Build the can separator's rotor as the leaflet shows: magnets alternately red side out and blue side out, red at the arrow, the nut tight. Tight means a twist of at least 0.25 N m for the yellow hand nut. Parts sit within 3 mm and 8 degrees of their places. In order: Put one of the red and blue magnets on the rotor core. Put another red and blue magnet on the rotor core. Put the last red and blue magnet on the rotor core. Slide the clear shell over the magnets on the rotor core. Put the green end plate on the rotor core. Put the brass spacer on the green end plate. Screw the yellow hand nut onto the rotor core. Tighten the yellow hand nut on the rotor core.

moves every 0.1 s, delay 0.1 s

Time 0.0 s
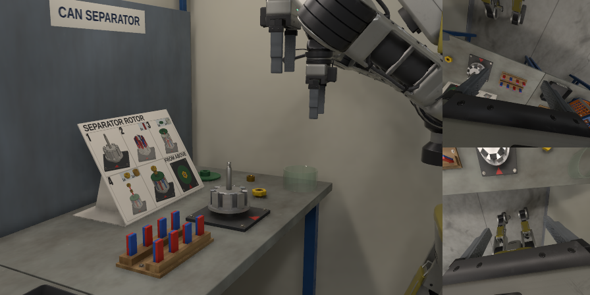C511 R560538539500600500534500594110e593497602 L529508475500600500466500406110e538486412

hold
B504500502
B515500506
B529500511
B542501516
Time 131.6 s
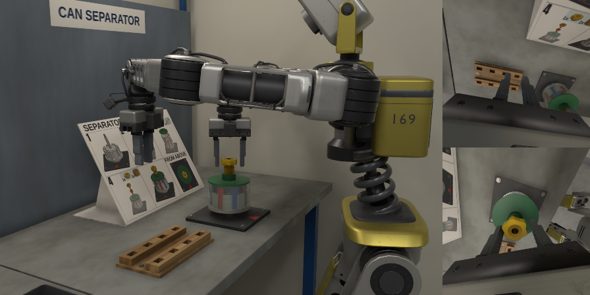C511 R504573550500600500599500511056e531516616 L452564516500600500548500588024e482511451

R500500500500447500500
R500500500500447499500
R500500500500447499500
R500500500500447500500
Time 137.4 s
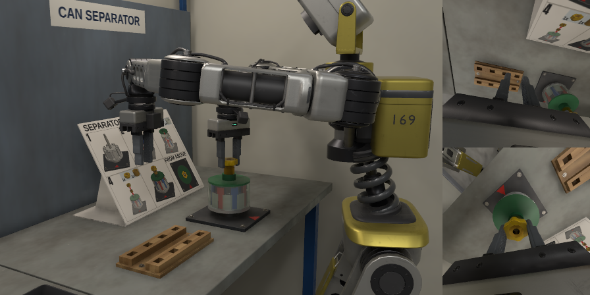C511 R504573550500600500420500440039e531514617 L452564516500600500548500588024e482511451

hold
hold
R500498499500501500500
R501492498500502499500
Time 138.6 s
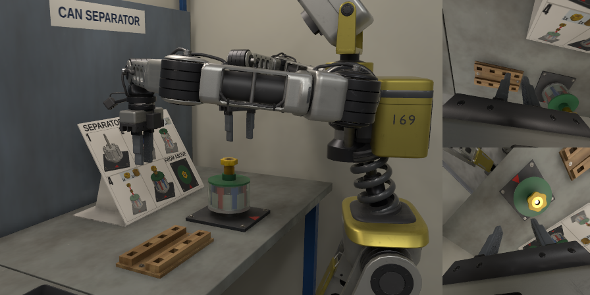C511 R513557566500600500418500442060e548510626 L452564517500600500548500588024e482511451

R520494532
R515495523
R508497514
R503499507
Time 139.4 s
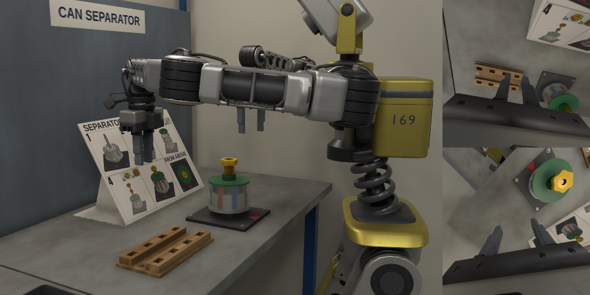C511 R521554579500600500418500442060e568513633 L452564516500600500548500588024e482511451

hold
hold
hold
hold
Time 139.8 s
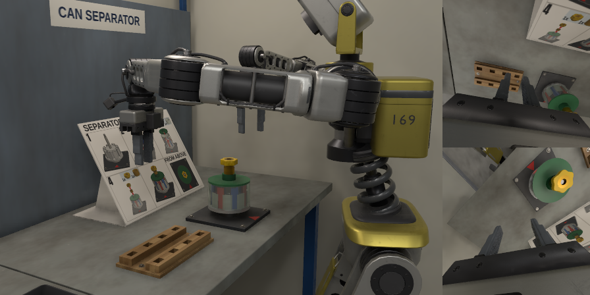C511 R521554579500600500418500442060e567513633 L452564516500600500548500588024e482511451

done
